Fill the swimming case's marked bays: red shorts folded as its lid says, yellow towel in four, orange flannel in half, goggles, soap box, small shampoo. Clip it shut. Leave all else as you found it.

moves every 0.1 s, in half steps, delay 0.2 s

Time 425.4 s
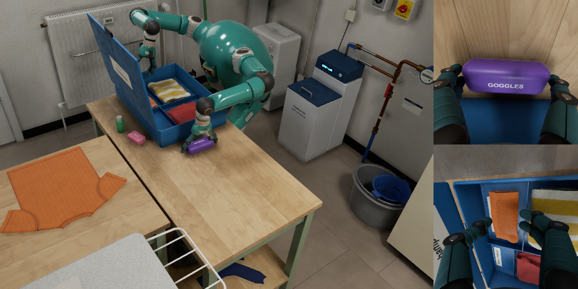C540 R419748684475595482578531554047t500467646i512531647m488531647e405707762 L495776580491599515415501447126t500582641i512420643m488422644e562713612

L500484498t500499501m500498499
Lt500499501
L498498500t500499501m500501500
Li500499500
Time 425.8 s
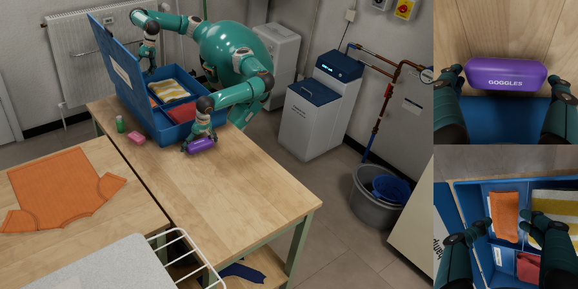C540 R419748684475595482578531554047t500467646i512531647m488531647e405707762 L495774579491599515415501447126t500582641i512421644m488419643e562712612

hold
Lt500492504i500508503m500508504
Lt500489503i500514503m500510503
Lt500490502
Lt500498500i500501501m500507501
Lt500498502i500506503m500506503
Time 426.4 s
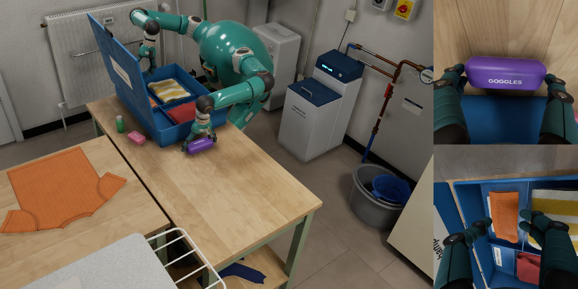C540 R419748684475595482578531554047t500467646i512531647m488531647e405707762 L495774579491599515415501447126t500574645i512429646m488428646e561712612

Lt500488505i500514504m500512504
Lt500479507i500521505m500518505
L500500500t500478506i500518504m500517504
Lt500474507i500521503m500520503
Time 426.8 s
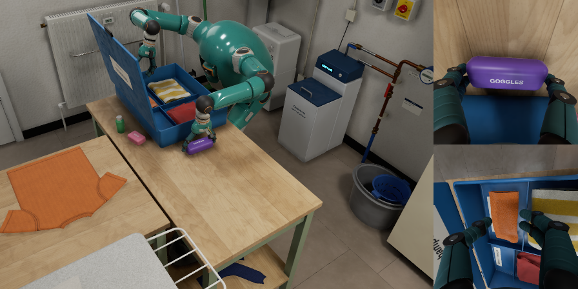C540 R419748684475595482578531554047t500467646i512531647m488531647e405707762 L495773579491599515415500447126t500574645i512431647m488431647e561712612

hold
Lt500475507
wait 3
L500478500
L500456498500498500500
L500444498500496500500
